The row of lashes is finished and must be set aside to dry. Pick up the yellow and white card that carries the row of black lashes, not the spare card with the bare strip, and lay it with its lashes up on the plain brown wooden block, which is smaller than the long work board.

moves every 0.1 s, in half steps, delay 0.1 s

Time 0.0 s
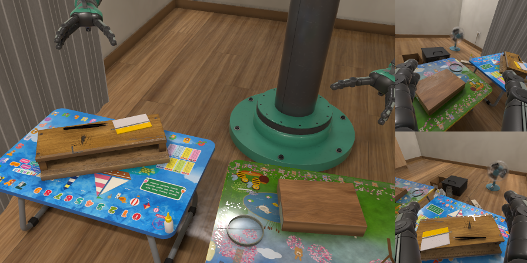C538 R424616503514527405402494483126t500425646i512574647m488574647e432538584 L606635457420516442441489580126t500575645i512426647m488426647e694576472

hold
R502502500502502498500t500506500i500494500m500494500 L508500500500498500500
R506504500504504494500t500512500i500489500m500489500 L520498496500494500500
R510508498506508486500t500511500i500489500m500489500 L542494492500488500500
R514512494510512478500t500509499i500490499m500490499 L568490486500480500500
R516514492516516474500t500507500i500489500m500489500 L584488482500476500500
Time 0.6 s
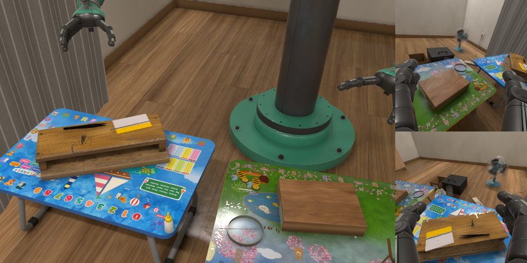C538 R426618503512530405401505489105t500438646i512560647m488560647e433537583 L615634456425516436434489574126t500575645i512426647m488426647e702575478

R516514494518518472500t500506500i500489500m500489500 L592488480500474500500
R518516494520516470500t500506500i500488500m500488500 L592486480500474500500
R520516492520516470500t500506500i500489500m500489500 L590486480500474500500
R520518492522516472500t500507500i500489500m500489500 L572490484498480500500
R520518492522516472500t500508500i500495500m500495500 L550494490498486500500
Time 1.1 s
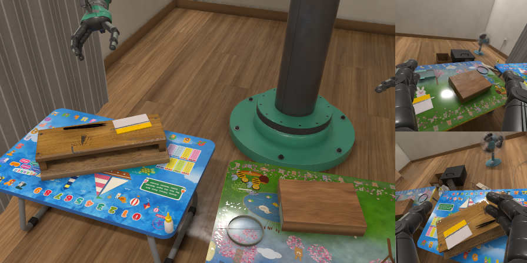C538 R431623501507544411405531508079t500448646i512543647m488543647e437531577 L638631451441517421419489558126t500575645i512426647m488426647e719572492

R522516492524516474500t500509500i500495500m500495500 L526496494500492500500
R520516492524516474500t500509500
R518518492526516476500t500498500i500499500m500499500
R520522492528514476500t500505499i500492499m500492499
R524522490528516478500t500502500i500499500m500499500
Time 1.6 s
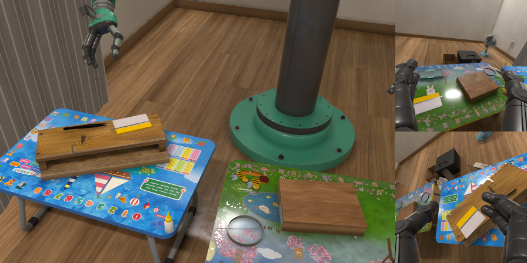C538 R436628499507561421418548530065t500455646i512538647m488538647e440524567 L641630450444517419417489555126t500575645i512426647m488426647e720571494

R526524490530516480500t500504500
R528524488532516482500t500503500
R526526488532518486500
R530528486534518492500
R532530486534520498500
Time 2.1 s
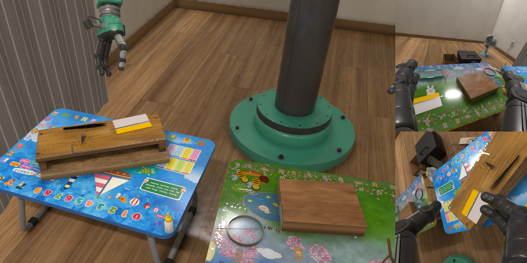C538 R444636497506580440432547556060t500461646i512538647m488538647e448519550 L641630450444517419417489555126t500575645i512426647m488426647e720571494

R530532486534520504500
R530536484532522510500
R526532484528520512500
R522526490522516512500e558506438
R514520492516514514500e552508450
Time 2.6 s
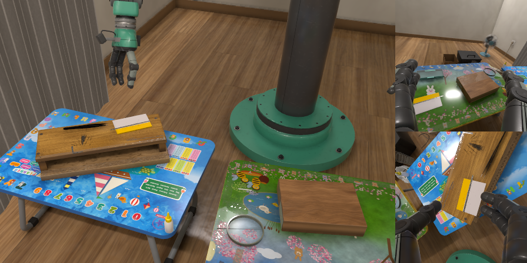C538 R450644494491592461441527576060t500461645i512538647m488538647e463518532 L641630450444517419417489555126t500575645i512426647m488426647e720571494

R512518492514512514500e552512458
R510514492512510512500e546512470
R506512494508508510500
R504510492506506508500
R504510492504506508500
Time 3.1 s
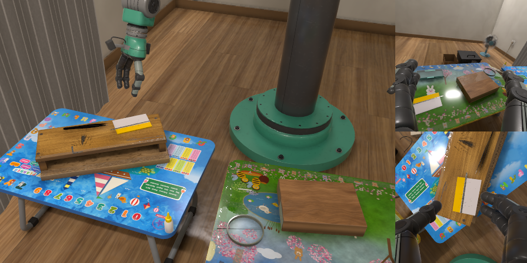C538 R453648493480593470446515583060t500461645i512538647m488538647e474521525 L641630450444517419417489555126t500575645i512426647m488426647e720571494

R504510496504506508500
R506512500506506508500
R504512500506506508500
R502514500506508510500
R504516498506510512500
